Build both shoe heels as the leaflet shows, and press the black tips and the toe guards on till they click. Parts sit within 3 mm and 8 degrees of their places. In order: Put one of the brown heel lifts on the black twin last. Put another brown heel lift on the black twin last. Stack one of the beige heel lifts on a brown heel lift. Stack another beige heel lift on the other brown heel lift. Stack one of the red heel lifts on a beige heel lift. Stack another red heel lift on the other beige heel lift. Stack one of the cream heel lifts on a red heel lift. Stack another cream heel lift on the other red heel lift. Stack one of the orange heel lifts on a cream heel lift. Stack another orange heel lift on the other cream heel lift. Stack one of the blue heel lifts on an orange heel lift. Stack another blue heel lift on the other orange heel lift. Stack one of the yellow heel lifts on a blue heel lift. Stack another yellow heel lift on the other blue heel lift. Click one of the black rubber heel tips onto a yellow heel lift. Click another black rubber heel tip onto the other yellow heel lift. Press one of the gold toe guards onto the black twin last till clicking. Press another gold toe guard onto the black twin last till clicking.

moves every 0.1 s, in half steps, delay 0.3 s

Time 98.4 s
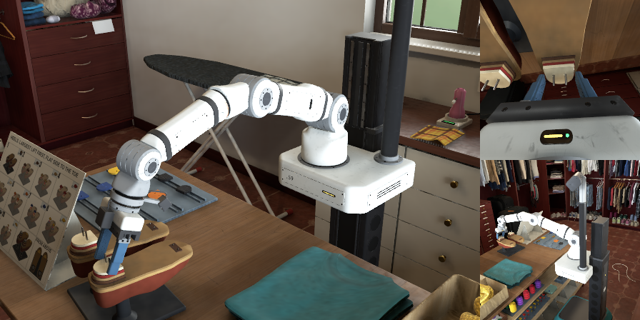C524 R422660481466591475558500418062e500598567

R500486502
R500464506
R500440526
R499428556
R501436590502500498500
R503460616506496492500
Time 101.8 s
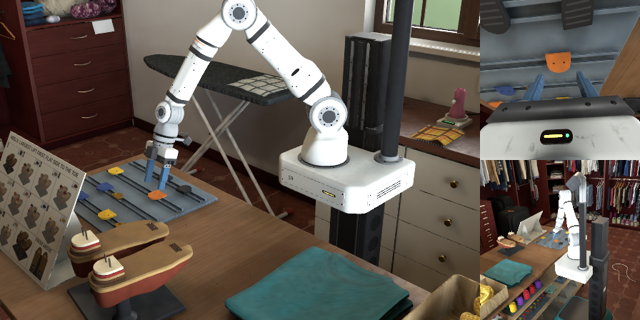C524 R424687626474594477567500426063e493557640

R500536502
R500532502
R500524500
R500516500
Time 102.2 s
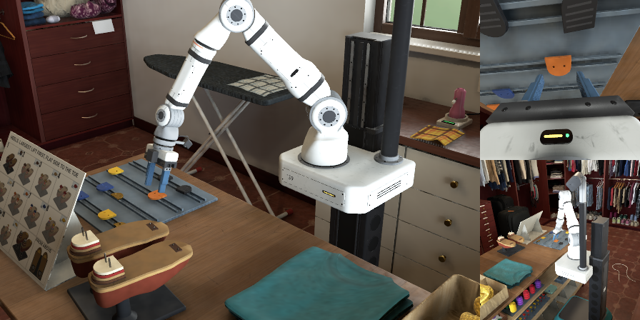C524 R424690626475594477567500426063e492559640

R500508500
hold
hold
R500500500500500500460
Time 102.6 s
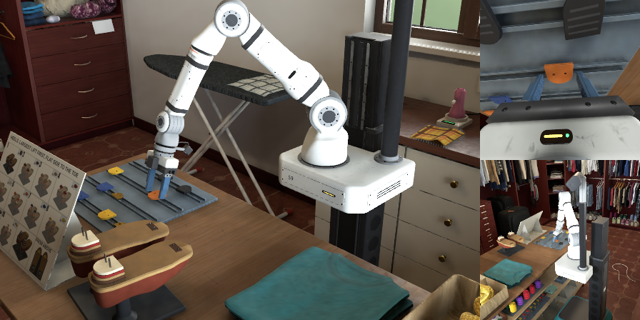C524 R424695626475594477567500426063e488562640

R500500500500500500460
R500500500500500500460
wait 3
R502500500500500500460
R502500500500500500490
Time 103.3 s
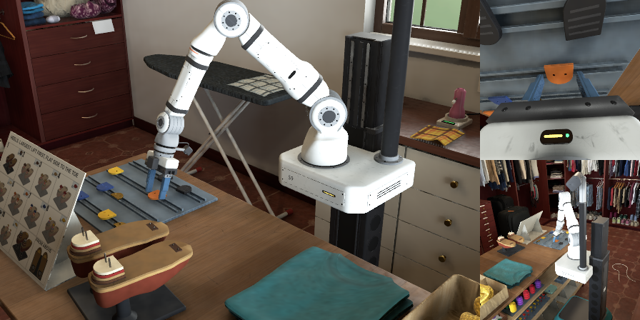C524 R424695626474594477567500426058e488562640

R500496500500500500490
R500478496500500500490
R503452488
R508426465498496506500
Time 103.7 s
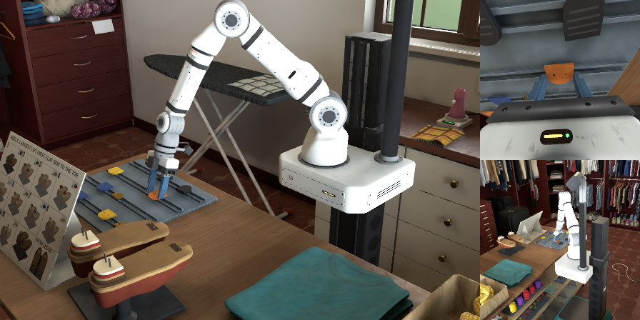C524 R424695626474594477567500426049e488562640

R512408439497492512500
R517408417493488510500
R520414403490488503500
R520428393488488497500
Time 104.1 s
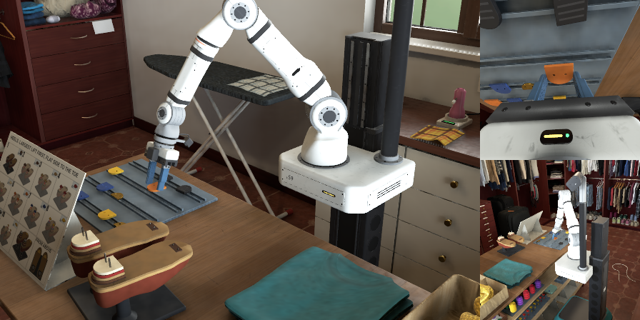C524 R425684621472593476568502427049e494557638

R515434387490490493500
R513442383491490490500
R507448379495492486500
R501454378497494486500
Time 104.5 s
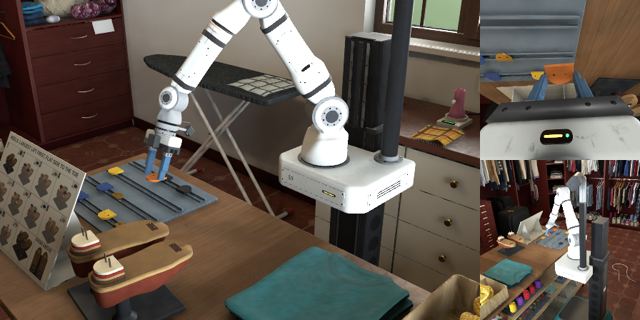C524 R429667601473591468574498433049e507548632

R495458378501496486500
R491464378503498488500
R483468379507500490500
R475474379510504491500
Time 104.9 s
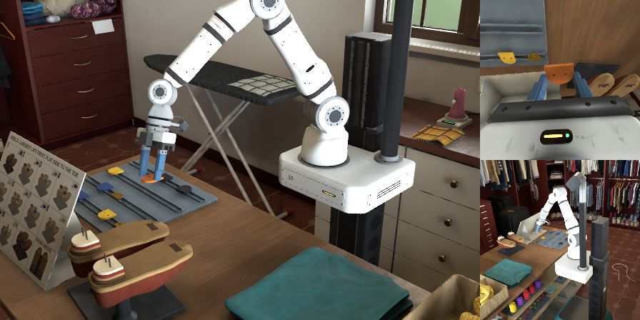C524 R430657575483592464577490437049e510547623

R467478380510508495500
R459486382510512499500
R451490385510514503500
R443496385506516508500
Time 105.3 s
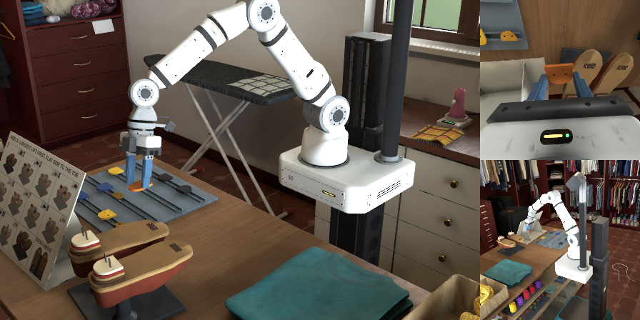C524 R426650550490595470575488435049e506553611

R437500387505518512500
R436506396501518514500
R437510408499518516500
R450510431497516514500
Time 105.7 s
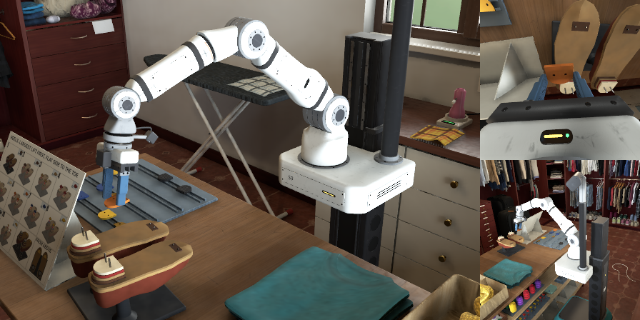C524 R416648526485596478568494427049e498568595

R465508456497512510500
R483502479
hold
hold
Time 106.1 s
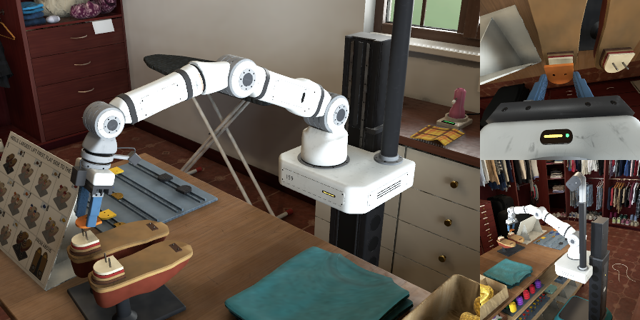C524 R405650509474595481559500419049e491589582

hold
hold
R498506502
R498510502
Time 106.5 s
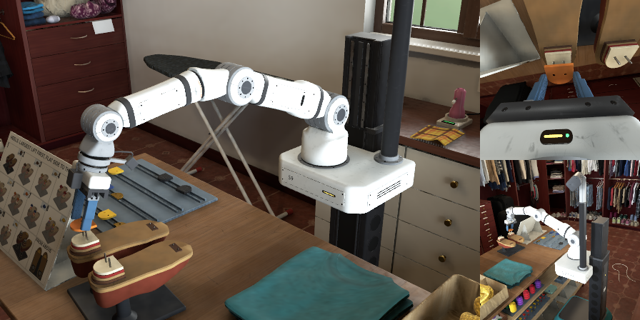C524 R403651507472594480558500419049e490593580

R500514502
R500514500
R500516500
R500518500
R500520502
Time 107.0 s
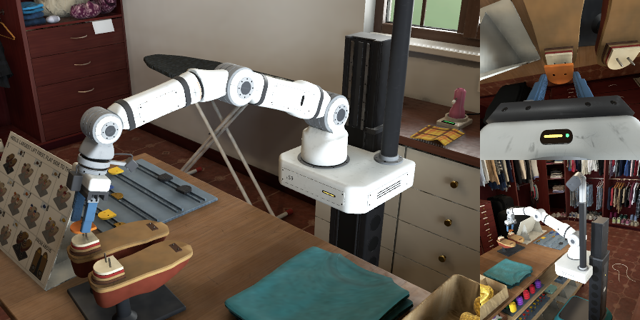C524 R403653508472594480558500419049e489594580

R500520502
R500516500
R500512500
hold
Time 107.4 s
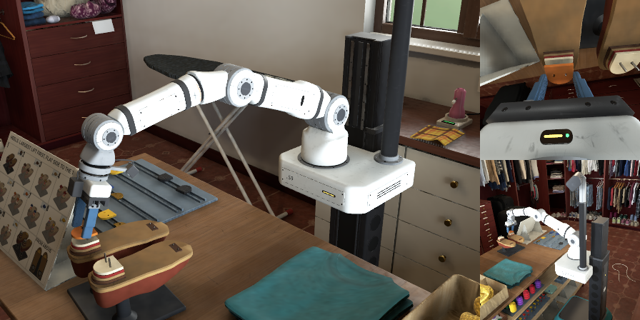C524 R403656508472594480558500419049e489594580

hold
hold
hold
R500500502500500500514
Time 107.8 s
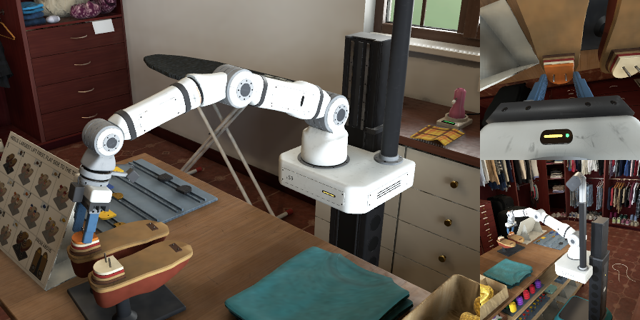C524 R403659508472594480558500419049e489595580

hold
hold
hold
R502486500
R500464500
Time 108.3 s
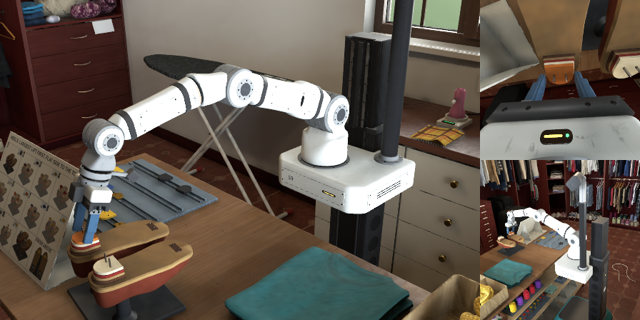C524 R403659508472594480558500419060e489595580

R498432504496500504500
R497404510492500508500
R493384524491500511500
R489382545491500511500
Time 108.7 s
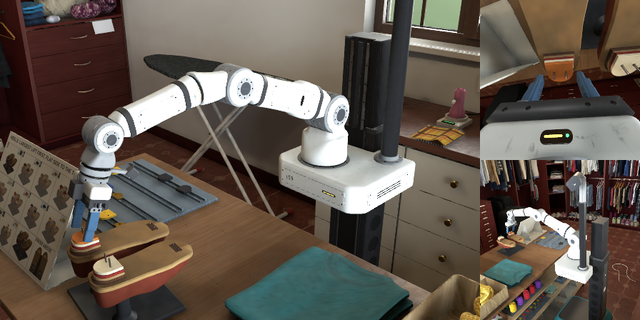C524 R403656508472594480558500419063e489594580

R484398567492498508500
R479418591
R476444608498500500500
R471468618500500496500
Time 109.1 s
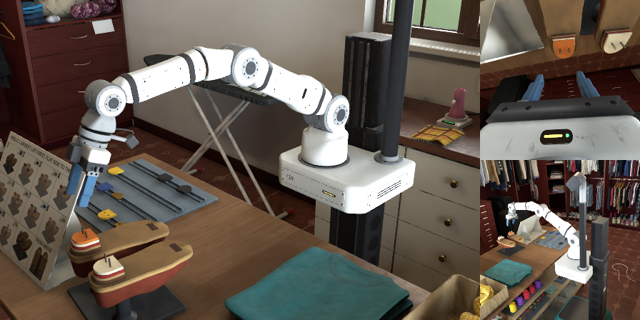C524 R402634513466591475558499419063e493580586

R469488622
R467504622500500496500
R465516620500500494500
R463526618500498494500
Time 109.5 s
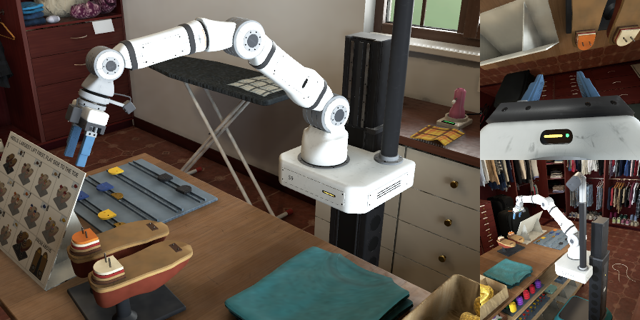C524 R397622534465590473559498419063e495567600

R461536616500498496500
R463542614500498496500
R460546612498498498500
R456550609498496498500
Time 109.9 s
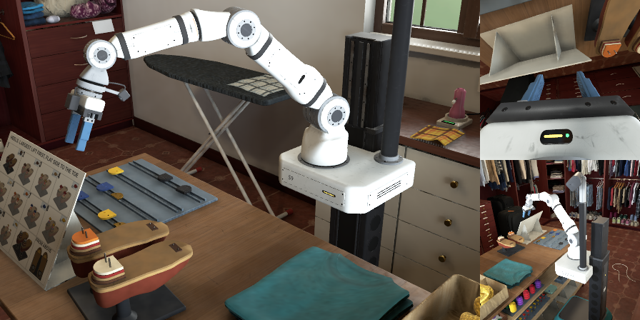C524 R389624559468591472559496420063e493563612

R456554605496496500500
R456558603496496500500
R454560601496498502500
R454564599496498504500
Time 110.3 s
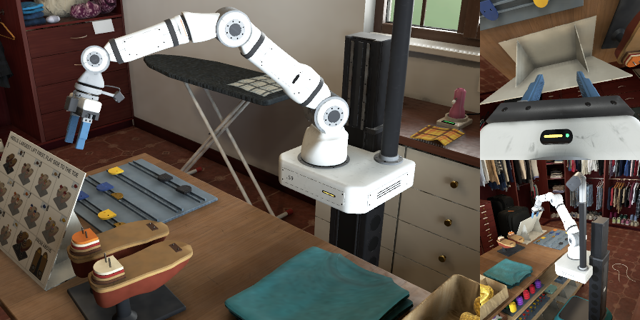C524 R381634582470591470561494421063e487566622

R453568595496496506500
R451570593496496506500
R449574591496498508500
R449578587496498508500
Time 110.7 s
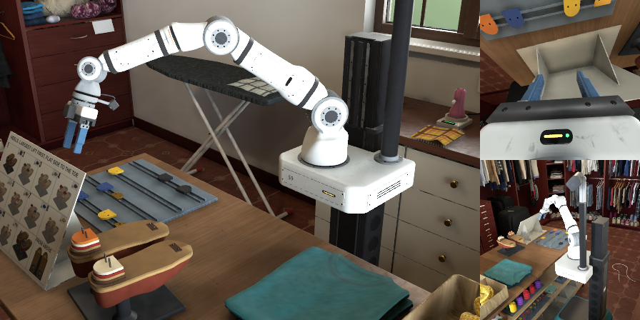C524 R371646603470589466563492423063e479573632

R451580585497498510500
R451582583497498512500
R452584577499500512500
R456582567501500512500
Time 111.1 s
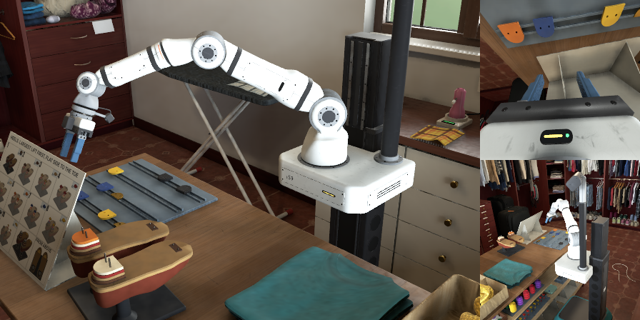C524 R361662622466587463565493424063e470587642

R465572550501498510500
R476552535498498508500
R487530519
hold
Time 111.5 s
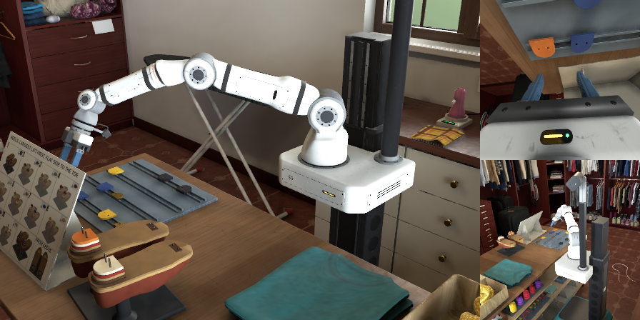C524 R351679638460584462566498425063e463605651

hold
R500498500
hold
R500506500
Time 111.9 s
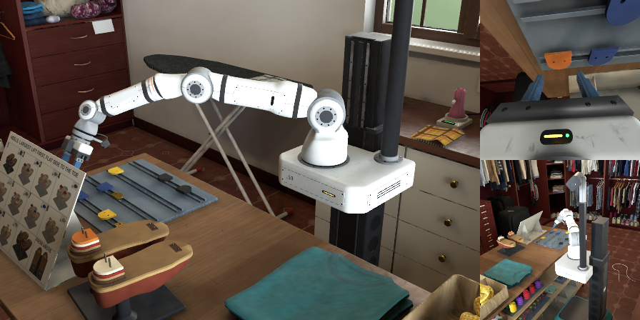C524 R347687643458582461567499426063e461615654

R500518500
R500530498
R500532498
R500526498502500502500
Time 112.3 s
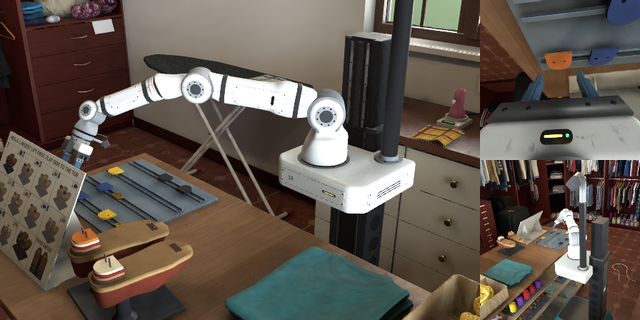C524 R347687643458582461567500426063e461615653

R500518500
R500512500500500500500
hold
hold
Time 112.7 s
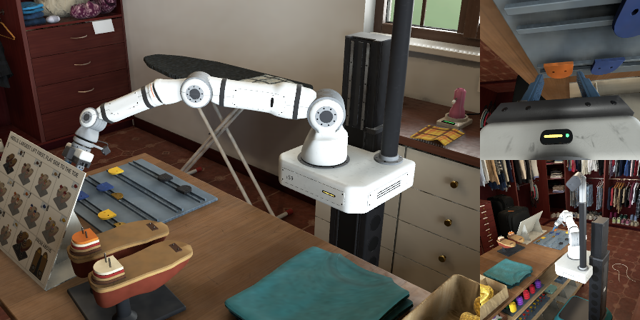C524 R347693642457582462567501426063e460618653

hold
R502500500500500500460
R500500500500500500460
R500498500500500500460
R500500500500500500460
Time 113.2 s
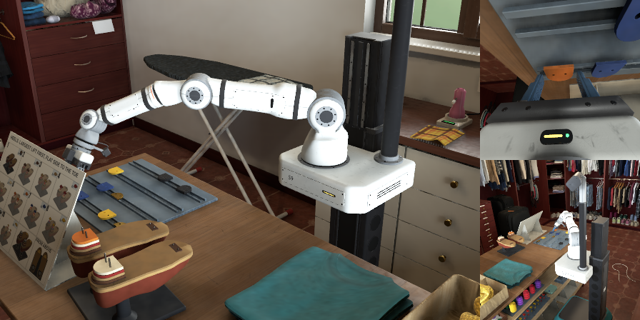C524 R347694642457582462567500426063e460620653

R500500500500500500460
R500500500500500500490
R502496500500500500490
R504478500500500500490
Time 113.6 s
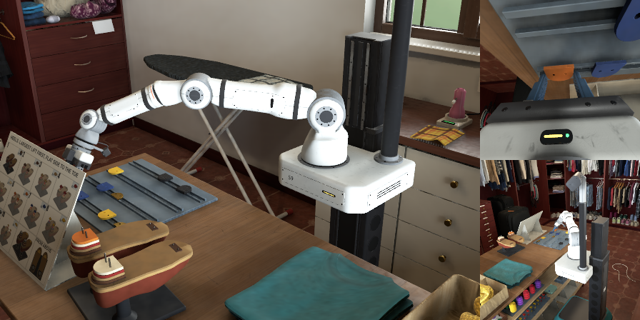C524 R347694642457582462567500426050e460619653

R510454493
R533432476500498496500
R559422454499496490500
R580426437501496484500
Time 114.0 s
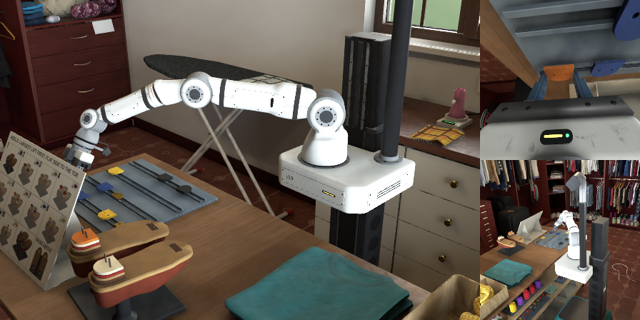C524 R348693642457582461567500426049e461618653

R594438426501498478500
R598450420503500476500
R597456414505500478500
R593460410507500482500
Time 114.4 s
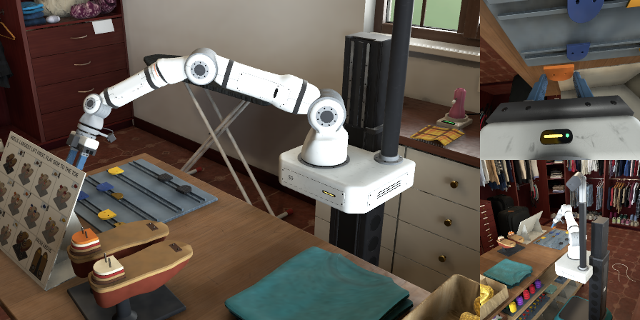C524 R358679634462584461568496427049e466596649

R591464409509502483500
R589466405509502483500
R584468401509502485500
R578472397511500489500
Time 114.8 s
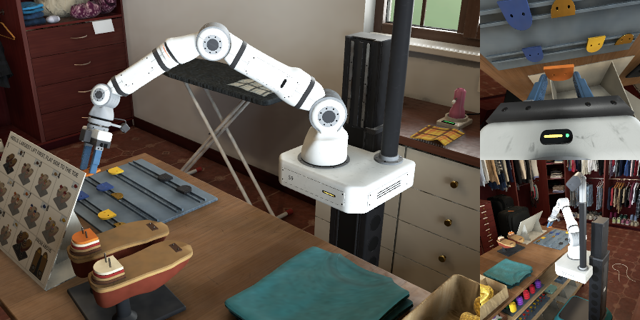C524 R378669617475590463567489426049e476577639

R574474396512500493500
R570474392512502497500
R564474390510502499500
R558476386508500502500
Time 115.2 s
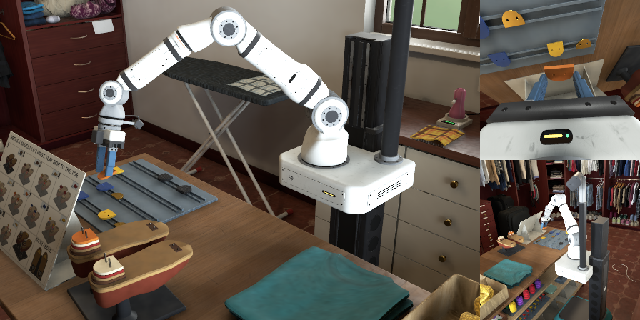C524 R395663597483594470564488425049e486565628

R553480383508500504500
R547480381506500506500
R543482377504502508500
R535482376501502510500
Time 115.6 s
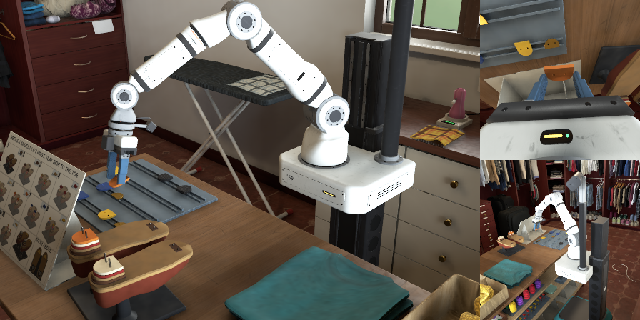C524 R409658574483596478564493423049e495559616

R531484374499502512500
R527486372497502514500
R521486371495502514500
R514488367493502516500
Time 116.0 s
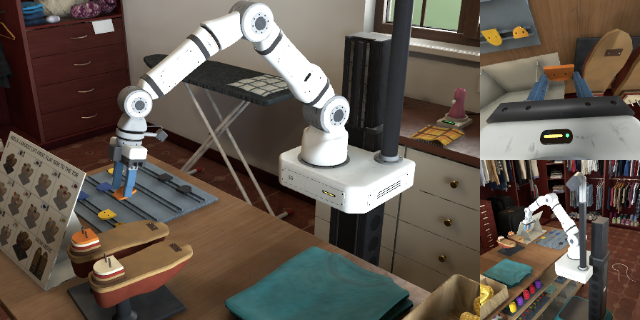C524 R418654549478596482563500422049e502559604

R510490367491502517500
R506492367487502515500
R502492368485502515500
R499496372483502515500
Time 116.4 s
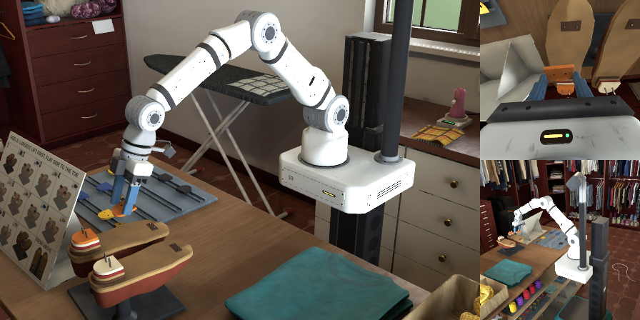C524 R422651522468593480561504421049e505564592

R495500384485502513500
R493504412487502511500
R493504444490502509500
R496502472494502504500
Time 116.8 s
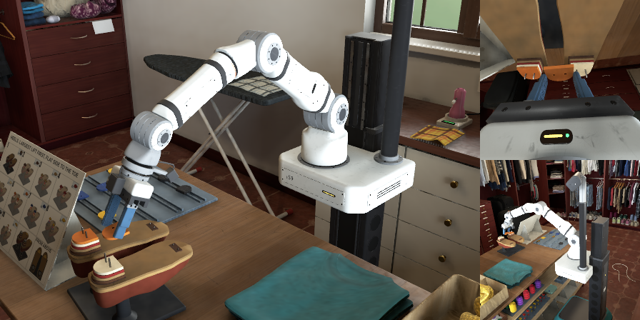C524 R423650494458586472559503420049e506575578

hold
hold
hold
hold
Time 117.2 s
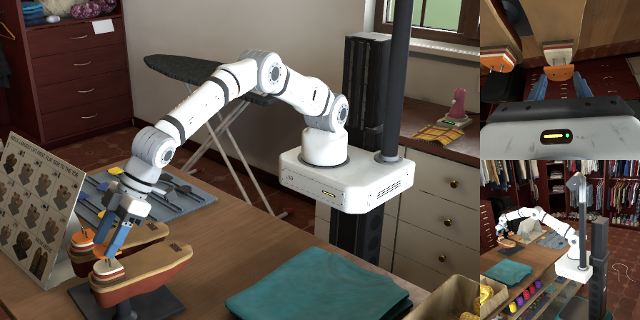C524 R422650481453582467558501419049e505584572

hold
R500502502
R500504502
R500508502
R500510502
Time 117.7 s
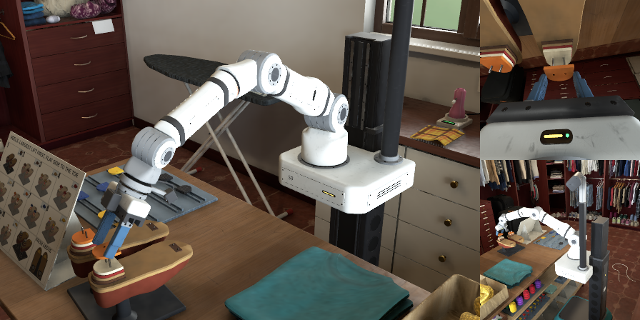C524 R422651481453582467558500418049e505584572

R500510500
R500510500
R500510500
R500512502
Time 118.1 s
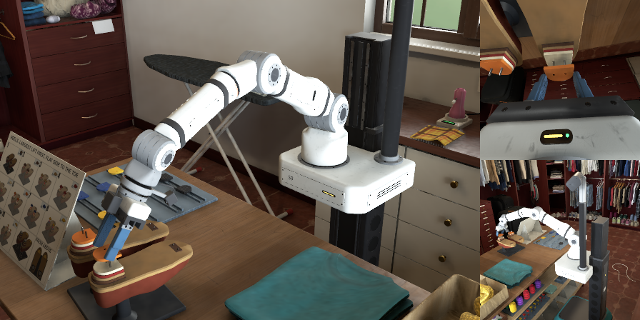C524 R422652481453582467558500418049e505584572

R500512502
R502510502
R502510502
R502512502
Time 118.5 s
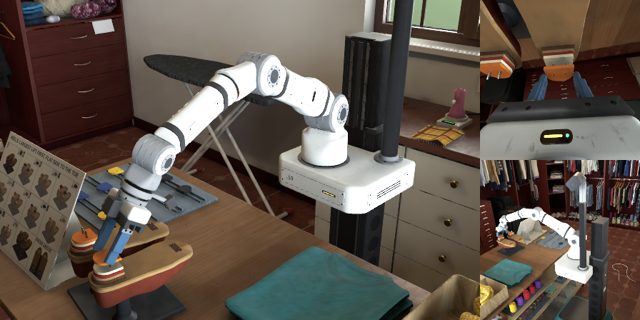C524 R422655481453582467558500418049e505585571

R500498500500500500500
hold
hold
hold
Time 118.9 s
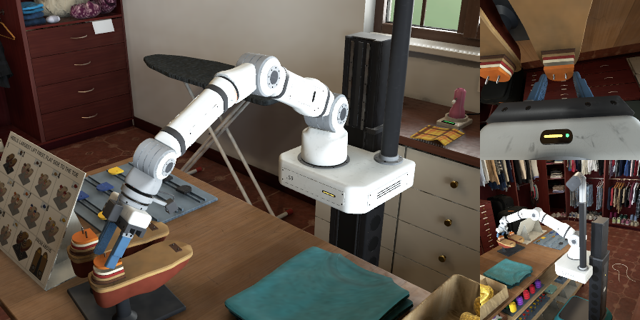C524 R422657481453582467558500418049e505585571

hold
hold
R502504502
R502510502
R502512502500500498500
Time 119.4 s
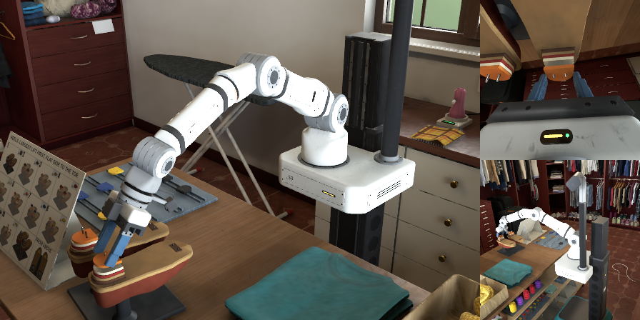C524 R422656481453582467558500418049e505585571

R504512502
hold
hold
hold
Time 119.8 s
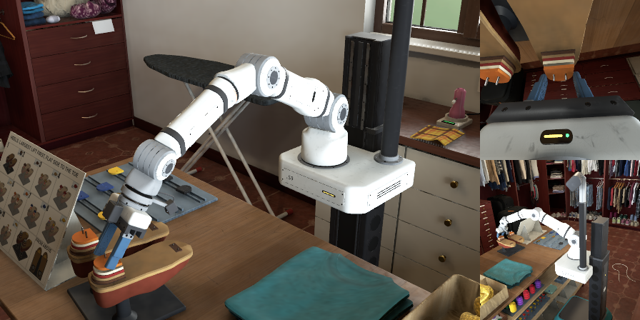C524 R422658481453582467558500418049e505585571

R500498500500500500500
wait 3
R502500502500500500514
R502500502500500500512
hold
R500498500
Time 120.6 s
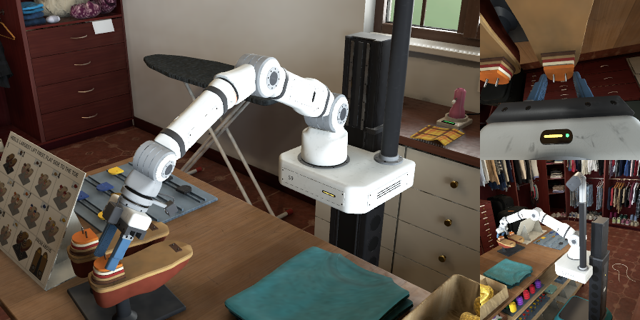C524 R422658481453582467558500418049e504586571

R500498500
R500484506
R503464514
R507448544502502498500
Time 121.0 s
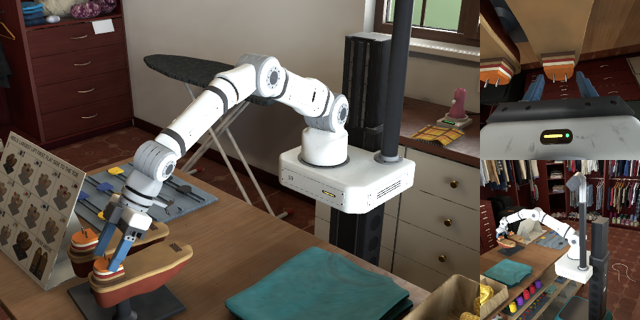C524 R422658481453582467558500418061e505586571

R512446575504504498500
R512456605508504496500
R511474624514504491500
R506492630517502487500
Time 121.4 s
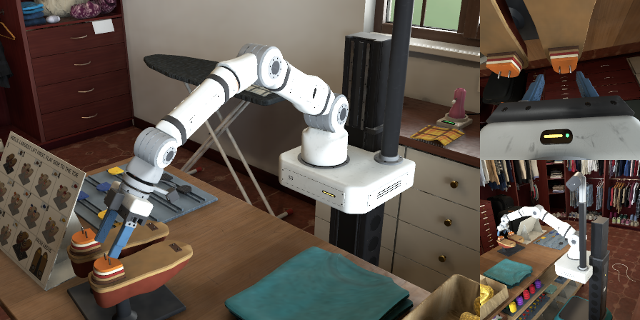C524 R423651487453582468557500418061e506580574

R504504632517500487500
R500512632517500485500
R494518633517500485500
R485522629515500485500
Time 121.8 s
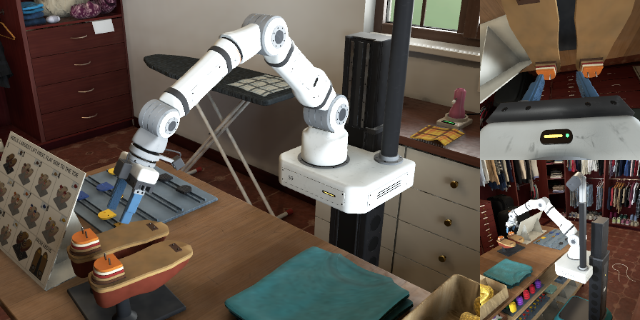C524 R425646512458587476556504417061e509564587

R481526627513500485500
R475528626511498485500
R471532624509498483500
R463534618507498486500
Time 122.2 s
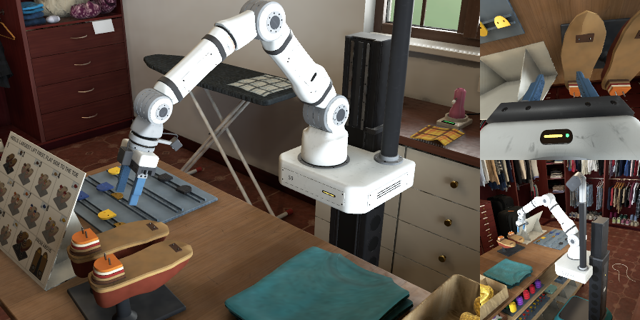C524 R423650539467593485557507418061e508557599

R459536617505500486500
R452538613501500488500
R446538609499498488500
R442538604497496490500
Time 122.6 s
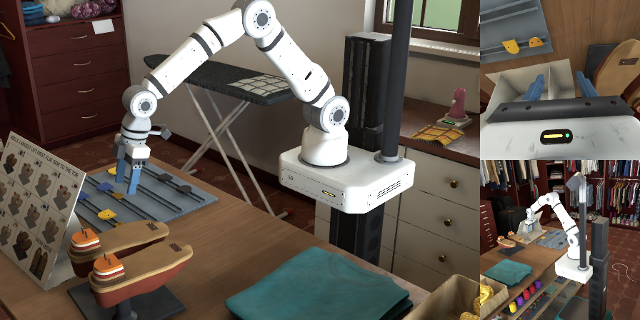C524 R416657564477597490559506419061e503557608

R436540600498496494500
R431540596496498496500
R427542592494498498500
R421542589492496502500
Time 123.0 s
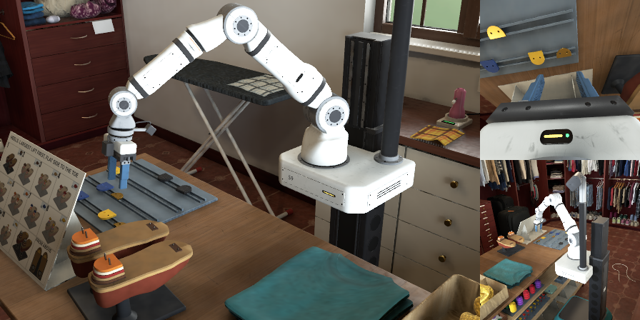C524 R405665586485598489560500420061e492562617

R417544587492494504500
R413542583494496506500
R410544577495496510500
R412540569495496512500
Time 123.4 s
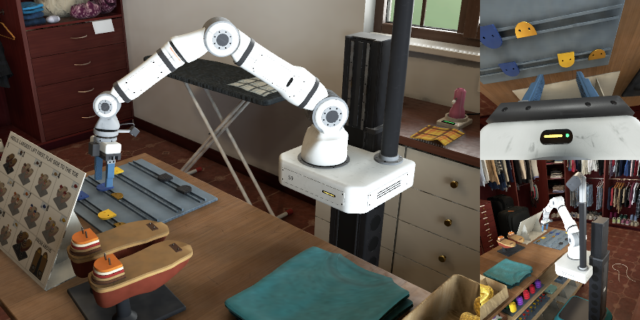C524 R389674605486598484562496422061e480573626

R419538561495496514500
R435530548497496512500
R452522533499496510500
R473510516498498508500
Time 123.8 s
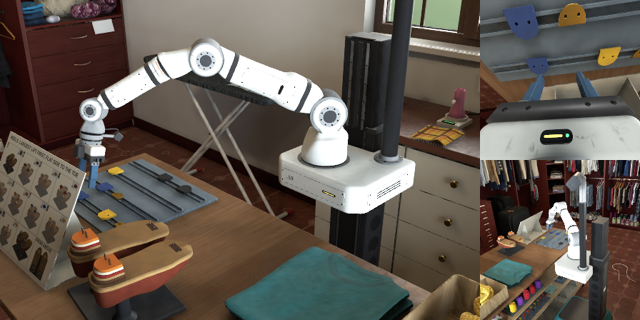C524 R371682621481596479565497424061e469589636

R490502505
R498498500
hold
R500502500
